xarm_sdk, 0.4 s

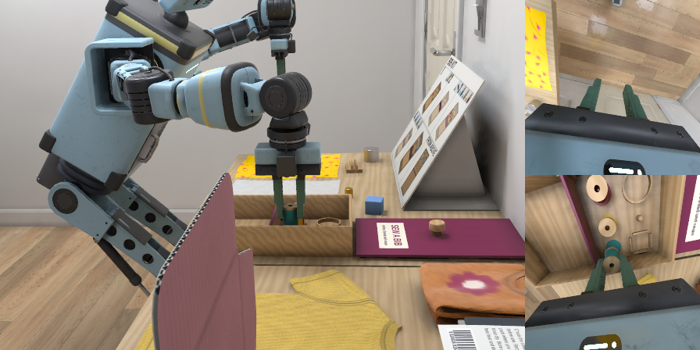R 489 -704 75, 0 0 -100, 100 -3 0, 25. L 420 148 182, 0 0 -100, 0 100 0, 40. Base. Camera 561 -1753 467, -11 95 -29, 99 10 -5
right.set_servo_cartesian([488.5, -703.6, 74.7, -179.8, -0.1, 88.2])
right.set_gripper_position(192)
left.set_servo_cartesian([419.6, 148.2, 182.0, 180.0, 0.1, 180.0])
left.set_gripper_position(310)
base.move(0.0, 0.0, 0.0)

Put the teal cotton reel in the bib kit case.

right.set_servo_cartesian([490.9, -704.5, 66.1, -179.8, -0.1, 88.2])
right.set_gripper_position(0)
left.set_servo_cartesian([419.6, 148.3, 182.1, 180.0, 0.1, 180.0])
base.move(0.0, -0.2, 0.0)
